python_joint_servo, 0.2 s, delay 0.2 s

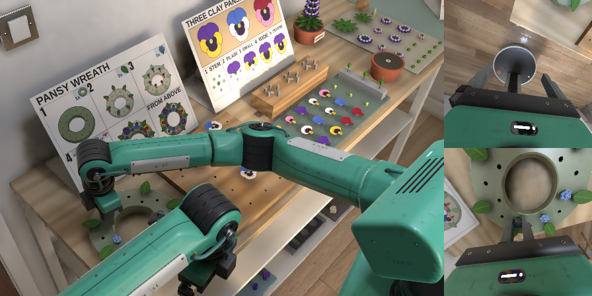R joints 70 14 -69 68 -114 96 -20, 705 -69 56, 0 0 -100, -93 37 0, 17. L joints 93 21 -78 128 -80 99 -72, 359 22 232, -1 0 -100, 0 -100 0, 110. Torso joints 580. Base. Camera 144 382 1019, 34 -60 -72, -85 -53 4
right.servo_j([1.224, 0.253, -1.204, 1.184, -1.993, 1.679, -0.352])
right.gripper.move(0.017)
left.servo_j([1.617, 0.367, -1.358, 2.235, -1.390, 1.724, -1.255])
left.gripper.move(0.110)
torso.move(0.580)
base.move(0.000, 0.000, 0.000)

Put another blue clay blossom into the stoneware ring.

right.servo_j([1.212, 0.250, -1.211, 1.173, -2.000, 1.661, -0.350])
right.gripper.move(0.000)
